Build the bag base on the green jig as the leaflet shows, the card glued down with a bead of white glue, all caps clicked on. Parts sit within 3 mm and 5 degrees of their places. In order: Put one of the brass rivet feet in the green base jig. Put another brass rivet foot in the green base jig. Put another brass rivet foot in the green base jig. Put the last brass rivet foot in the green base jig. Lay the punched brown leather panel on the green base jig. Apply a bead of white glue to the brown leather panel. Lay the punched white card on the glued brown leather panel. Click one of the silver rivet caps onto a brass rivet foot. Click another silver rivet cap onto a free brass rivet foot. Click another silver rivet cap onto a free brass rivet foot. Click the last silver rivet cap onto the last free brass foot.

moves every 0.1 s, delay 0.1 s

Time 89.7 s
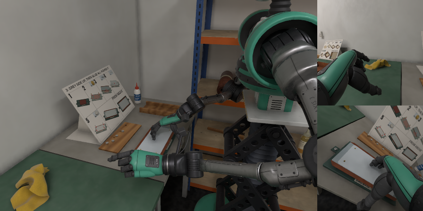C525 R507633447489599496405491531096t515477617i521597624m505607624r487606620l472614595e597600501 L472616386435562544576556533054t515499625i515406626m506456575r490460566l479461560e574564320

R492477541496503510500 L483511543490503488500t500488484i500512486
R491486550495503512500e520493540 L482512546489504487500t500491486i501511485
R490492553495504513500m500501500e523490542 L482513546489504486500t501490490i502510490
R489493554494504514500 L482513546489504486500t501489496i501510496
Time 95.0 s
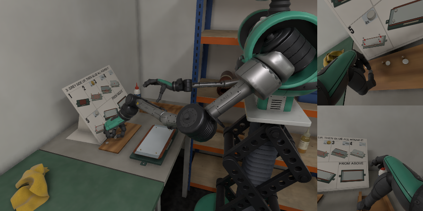C525 R489615537420558481444442560096t515477617i521597624m504611624r487606620l472614595e624593524 L453639453500600500600500496002t518467606i518443608m507457569r491460561l479460555e529580383

L543497472m500499498r500499498l500499498e519507456
L542497473t500496498i501505497m500499498r500499498e520504460
L537497476m500499498r500499498e518501466
L531498479m500499498l500500499e515499472
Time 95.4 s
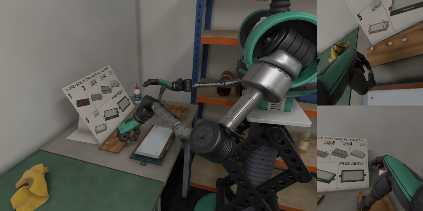C525 R489614537420558481444442560096t515477617i521597624m504611624r487606620l472614595e624593524 L470637441499600500600501496002t518467607i519443608m507456566r490459559l479459553e536584364

L524499484r500499498e511498479
L517499489
L509499495
Lt500498498i501504498
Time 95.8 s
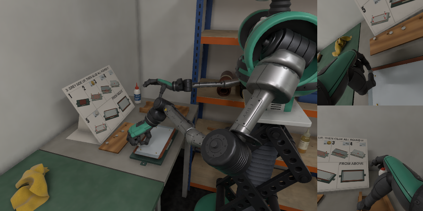C525 R489614537420558481444442560096t515477617i521597624m504611624r487606620l472614595e624593524 L481636433500600500600500496003t517467607i518443608m507455564r490458557l478459552e541583354

Lt500498499i500503499m500501501r500500502l500500501
Lm500501502l500501502
L500501500m500501503r500501503
L500506501i501503498
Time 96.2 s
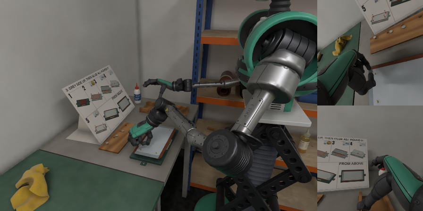C525 R489615537420558481444442560096t515477617i521597624m504611624r487606620l472614595e624593524 L481636433500600500600500496003t517467607i518443609m507456565r490458558l478459553e541583354

L501510502
L501510501
L501507500
L500506500
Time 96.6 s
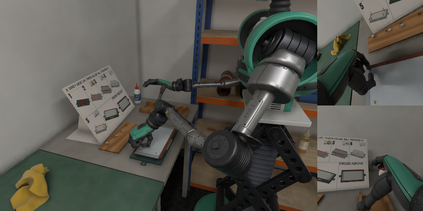C525 R489615537420558481444442560096t515477617i521597624m504611624r487606620l472614595e624593524 L481639434500600500600500496002t517467607i519443608m507456567r490459560l478460554e542584355

L500506500
L500507500
L500507500
hold
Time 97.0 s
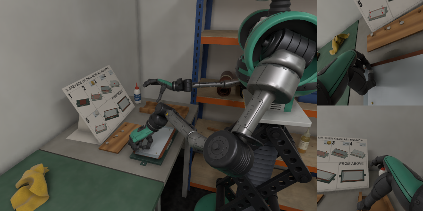C525 R489614537420558481444442560096t515477617i521597624m504611624r487606620l472614595e624593524 L481641434500600500600500496002t517466606i519442608m507456567r490459560l478460554e543584355

Ll501500501
L500502499i500504499l501500500
L500499499t501497499m500500499r499499499
L500497500i501505498m500499498r499499498l500499499
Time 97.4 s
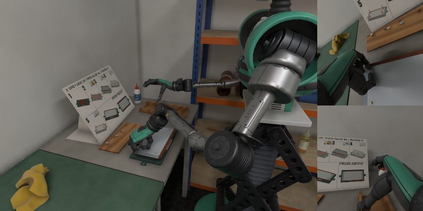C525 R489615537420558481444442560096t515477617i521597624m504611624r487606620l472614595e624593524 L481641434500600500600500496002t517466606i518442608m507456567r490459560l479460554e543584355

L500496500l500499498
Lm500499498r500499498
Lm500500498
hold
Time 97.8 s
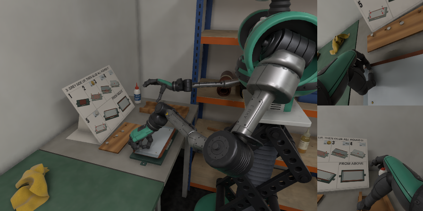C525 R489614537420558481444442560096t515477617i521597624m504611624r487606620l472614595e624593524 L481640434500600500600500496003t518466606i519443608m507455565r490458558l478459553e542584355

hold
hold
hold
L500498500
hold
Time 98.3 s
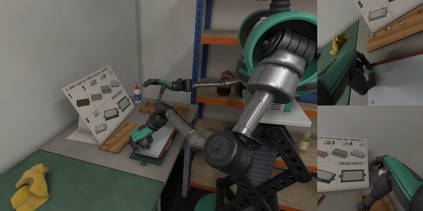C525 R489614537420558481444442560096t515477617i521597624m504611624r487606620l472614595e624593524 L481640434500600500600500496003t518466607i519443608m507455564r490457557l478459552e542584355

hold
hold
L500501500t500498499i500502499
L501502500t500500499i500501500
L501503500t500501500i500499500
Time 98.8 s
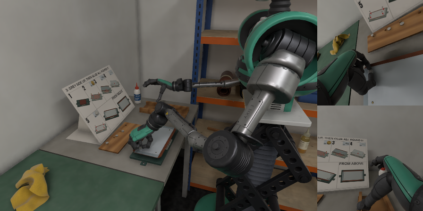C525 R489614537420558481444442560096t515477617i521597624m504611624r487606620l472614595e624593524 L481640434500600500600500496003t518466607i519443608m507455564r490457557l478459552e542584355

Lt500502500i500498500
L500500500t500503501i500497500
L500499500t500504500i499494500m500500502r500501501l500500501
L500498500t500506501i499492500m500501505r500502504l500500503
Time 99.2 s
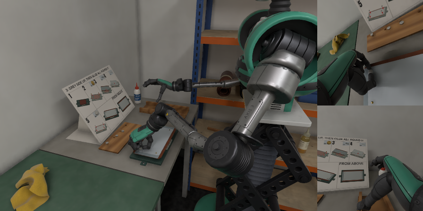C525 R489614537420558481444442560096t515477617i521597624m504611624r487606620l472614595e624593524 L482641434500600500600500496007t518469607i519440608m507455564r490457557l478459552e543584355

L500496500t500503500m500500506r500500504
L498488501m500500506r500500504l501502505
L495481505m500500505r500499503
L484485516500505500500m500501504r500500502
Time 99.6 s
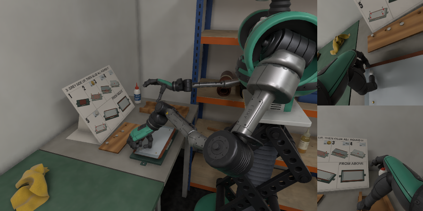C525 R489614537420558481444442560096t515477617i521597624m504611624r487606620l472614595e624593524 L481637434500600500600500496014t518473607i518433608m507456571r490458562l479460557e541584356

L474493527500510500500r500500502l500500502e480496523
L468500534500512500500e477495530
L465505536500512500500r500501501l500500501
L465507537500513500500r500501501
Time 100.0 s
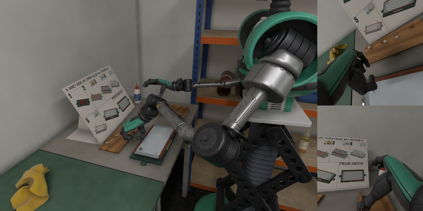C525 R489614537420558482444442560096t515477617i521597624m504611624r487606620l472614595e624593524 L470635446500600500598500483013t518473607i518433608m507457574r490458565l479461559e533582368

L466507536500513501500
L467506535500512501500r500501501
L470506532501510501500
L476504525501508501500
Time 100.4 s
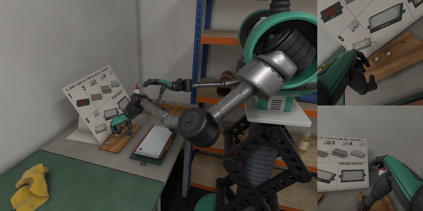C525 R489614537420558482444442560096t515477617i521597624m504611624r487606620l472614595e624593524 L457638460501600499594499467013t518473607i518433608m507457574r490459565l479461559e528579381

L484503517501506501500
L492502508
L498501502500501501500
hold
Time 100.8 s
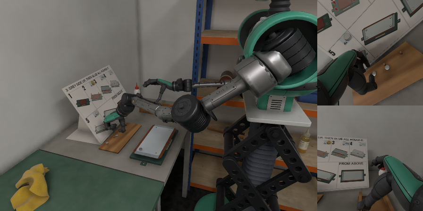C525 R489615537420558481444442560096t515477617i521597624m504611624r487606620l472614595e624593524 L450640468500600500591500459013t518473607i518433608m507457574r490460566l479461559e525575392

L500499500
L500501500
L499507499
L499512498
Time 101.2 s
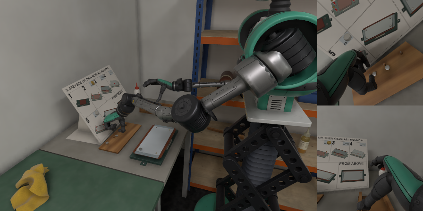C525 R489614537420558481444442560096t515477617i521597624m504611624r487606620l472614595e624593524 L450640468500600500591500459013t518473607i518433608m507457574r490460566l479461559e525576392

L500513498
L500511499
L500509499
L500506500
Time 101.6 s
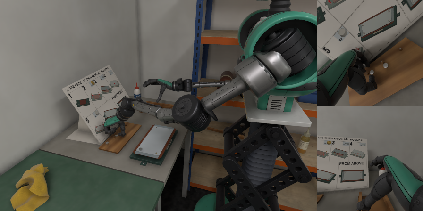C525 R489615537420558481444442560096t515477617i521597624m504611624r487606620l472614595e624593524 L450645467500600500591500459013t518473607i518433608m507457574r490460566l479461559e526576394

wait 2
Li499500500
hold
Lt500497500i500503500
Lt500495500i501505500
Li501505500
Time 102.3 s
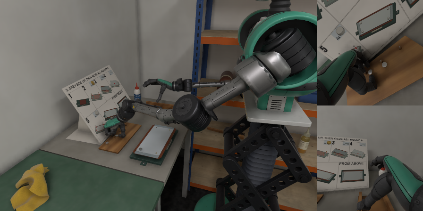C525 R489615537420558481444442560096t515477617i521597624m504611624r487606620l472614595e624593524 L450646467500600500591500459012t518472607i517434608m507457574r490460566l479461559e526576395

Li501505500
Li500505500
Lt500499500i500505500
Lt500498500i500505500
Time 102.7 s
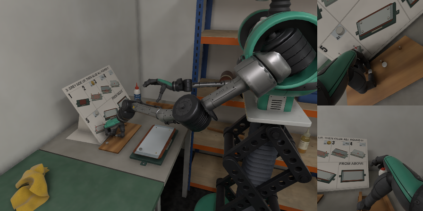C525 R489614537420558481444442560096t515477617i521597624m504611624r487606620l472614595e624593524 L450646467500600500591500459005t518468607i518440608m507457574r490460566l479461559e526576395

Lt500501499i500501499
Lt500498498i500502498m500500499r500500499l500500499
Lt501497498i501503498m500500497r500500497l501500497
L500499500
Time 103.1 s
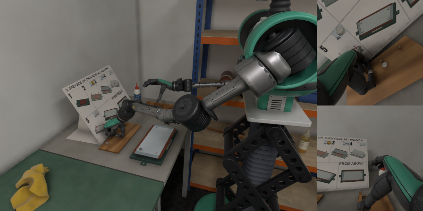C525 R489615537420558481444442560096t515477617i521597624m504611624r487606620l472614595e624593524 L450646467500600500591500459004t518468606i518442608m507457574r490460566l479461559e526576395

L500491500t500497499m500500497r500500497
L503483500t500497499i501505498m500500497r500500497l500500498
L513481503t500496498m500500497l500500498
L526484506m500500497r500500497l500500498e503505483
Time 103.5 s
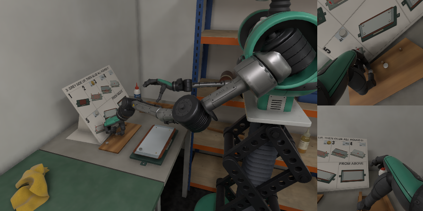C525 R489615537420558481444442560096t515477617i521597624m504611624r487606620l472614595e624593524 L451642467499600500591500459002t518467606i519443608m507457569r490460562l479461556e526577391

L538489509m500500497r500500497l501499498e507509482
L545494511e511512486
L548497513m500500497r500499498l500499498e513513490
L548497513e512512493
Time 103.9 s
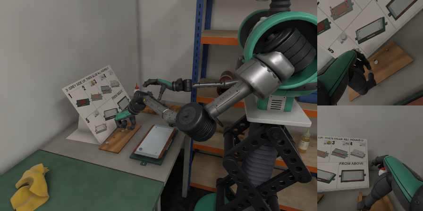C525 R489614537420558481444442560096t515477617i521597624m504611624r487606620l472614595e624593524 L467638471499600500591501459002t518466606i519443608m507457566r490460559l479460553e530582384

L548498513500500499500
L546497512m500499499r500499499l500499499
L542498511
L535498509
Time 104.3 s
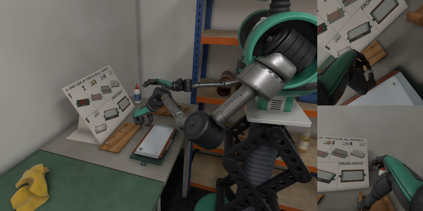C525 R489615537420558481444442560096t515477617i521597624m504611624r487606620l472614595e624593524 L485636475499600500591501459002t518466606i519443608m507456564r490459558l479459552e534585383

L526498507t500496498r499498499
L518499505
L509500502
hold
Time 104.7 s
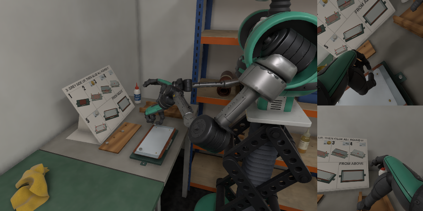C525 R489614537420558481444442560096t515477617i521597624m504611624r487606620l472614595e624593524 L497636478500600500591500459003t518466606i519443608m507456563r490457556l478458551e538588383

hold
hold
hold
L500505501
L501510502
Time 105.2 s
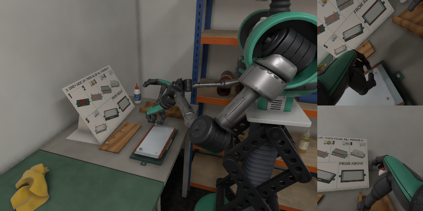C525 R489614537420558481444442560096t515477617i521597624m504611624r487606620l472614595e624593524 L497637478500600500591500459003t518466606i519443608m507456563r490457556l478458551e538589383

L502510502
L501507501
L500506500
L500506500
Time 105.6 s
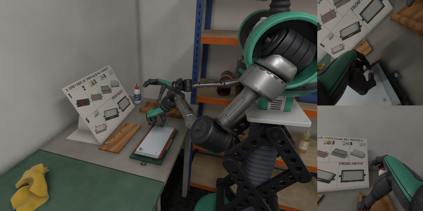C525 R489615537420558481444442560096t515477617i521597624m504611624r487606620l472614595e624593524 L498640478500600500591500459003t518466606i519443608m507456563r490457556l478458551e539589384

L500506500
L500506500
L500506500e498499500
hold
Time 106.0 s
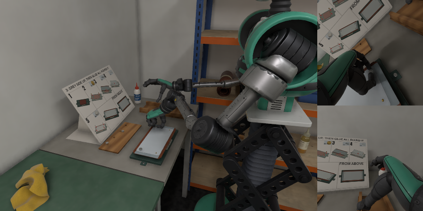C525 R489614537420558481444442560096t515477617i521597624m504611624r487606620l472614595e624593524 L498641478500600500591500459002t518466606i519442608m507456563r490457556l478458551e539589384

L499502499
L499499499
L500497500
L500496500
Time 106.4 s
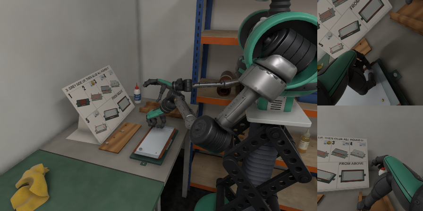C525 R489615537420558481444442560096t515477617i521597624m504611624r487606620l472614595e624593524 L498641478500600500591500459002t518466606i519442608m507456563r490457556l478458551e538589384

L500496500
hold
hold
hold
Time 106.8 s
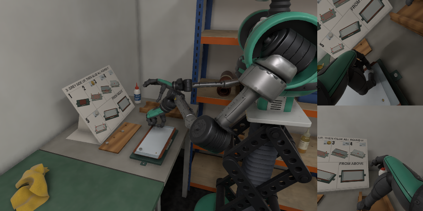C525 R489614537420558481444442560096t515477617i521597624m504611624r487606620l472614595e624593524 L498640478500600500591500459002t518466606i519443608m507456563r490457556l478458551e538589384

L500501500t500498499i500503498
L500502500t499500500i500501500
Lt500501500i500499500
L500502500t500502500i500498500
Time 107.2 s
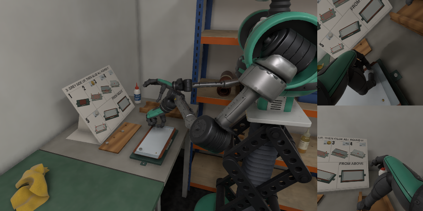C525 R489614537420558481444442560096t515477617i521597624m504611624r487606620l472614595e624593524 L498641478500600500591500459003t518467606i519443608m507456563r490457556l478458551e538589384

L500500500t500503500i500497500
L500499500t500504500i500496500
L500498500t500506500i499492500m500501504r500501502l500501502
L499496499t500503500m500500506r501503504l501503503
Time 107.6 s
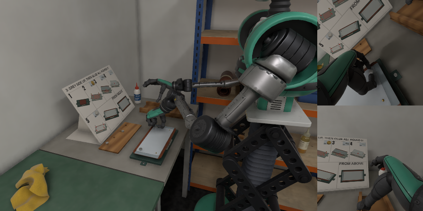C525 R489614537420558481444442560096t515477617i521597624m504611624r487606620l472614595e624593524 L498641478500600500591500459010t518471606i519438608m507456564r490457557l478459552e538589384

L497487498m500500506r500502506l501502505
L492480495500499500500m499500506r500501503
L478484488500494500500m499500505r500500502
L464492481500489500500t499500500r500500502l500500502
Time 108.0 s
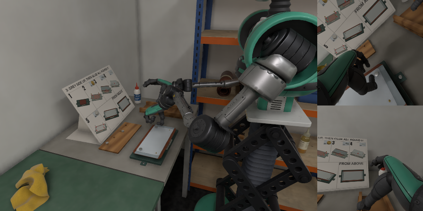C525 R489614537420558481444442560096t515477617i521597624m504611624r487606620l472614595e624593524 L493635476500600500592500462013t518473606i518433608m506456572r490460562l479461556e536588383

L456499476500487500500m500500502
L453503475500487500500r500500502l500500502e490491498
L453505474500487500500r500500502l500500502
L453504474500487500500r500500502
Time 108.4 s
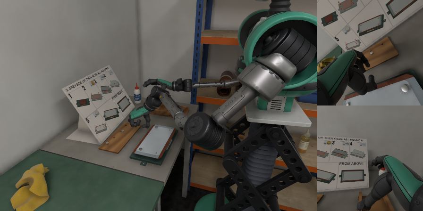C525 R489614537420558481444442560096t515477617i521597624m504611624r487606620l472614595e624593524 L473635466500600500598500480013t517473606i518433608m506457574r490460564l478461559e532584383

L454505474500487500500
L454504475500487501500r500500501
L455505476500487501500
L458504478500488501500
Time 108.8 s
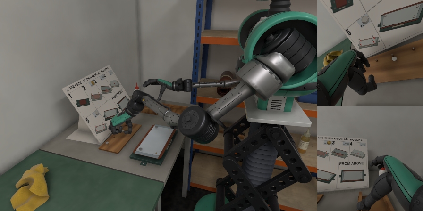C525 R489614537420558481444442560096t515477617i521597624m504611624r487606620l472614595e624593524 L453638456500600500600500500013t517473606i518433608m506457574r490460566l478461560e528580387

L467503483500491501500
L478502488500494501500
L489501494500497500500
hold
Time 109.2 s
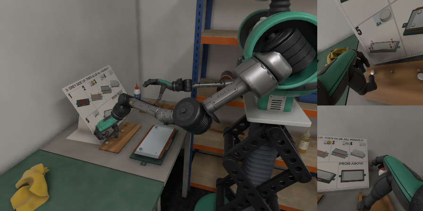C525 R489615537420558481444442560096t515477617i521597624m504611624r487606620l472614595e624593524 L442639450501600500600499509013t517473606i518433608m506457574r490460566l478461560e526577391

hold
L501499500500500501500
hold
L500500500
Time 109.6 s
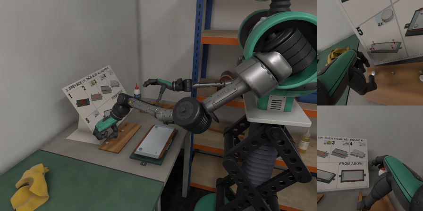C525 R489614537420558481444442560096t515477617i521597624m504611624r487606620l472614595e624593524 L442639450500600500600500510013t517473606i518433608m506457574r490460566l478461560e526577391

hold
L500501500
L500505499
L500510498
L500511499
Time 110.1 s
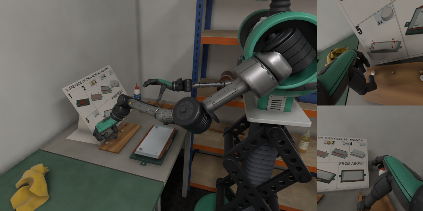C525 R489614537420558481444442560096t515477617i521597624m504611624r487606620l472614595e624593524 L442641450500600500600500510013t517473606i518433608m506457574r490460566l478461560e526577392

L500509500
L500506500
L500505500
hold
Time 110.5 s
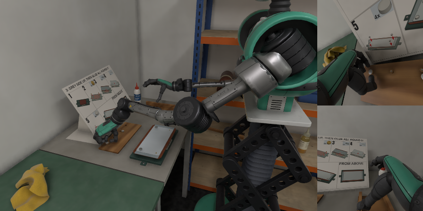C525 R489615537420558481444442560096t515477617i521597624m504611624r487606620l472614595e624593524 L442644450500600500600500510013t517473606i518433608m506457574r490460566l478461560e526577393

hold
hold
Lt500495500i500506500
hold
Li500506500
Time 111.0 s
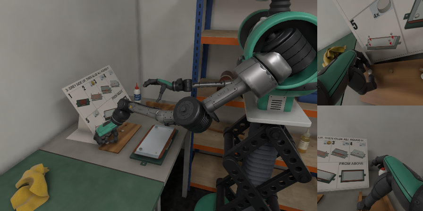C525 R489615537420558481444442560096t515477617i521597624m504611624r487606620l472614595e624593524 L442644450500600500600500510008t517469606i518437608m506457574r490460566l478461560e526577393

Li501506499
Li501506499
Lt501499500i501506500
Lt501498500i500501500
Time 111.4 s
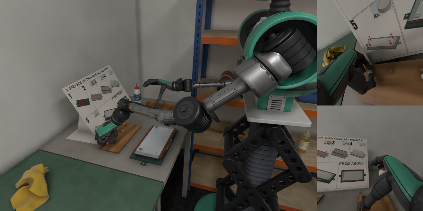C525 R489615537420558481444442560096t515477617i521597624m504611624r487606620l472614595e624593524 L442644450500600500600500510004t517468606i519442608m506457574r490460566l478461560e526577393

Lt500499499i500501499m500500499
Lt500497498i500503497m500500497r500500497l501500497
Lt500498498
L500495500t500497499i501505498m500500497r500500497
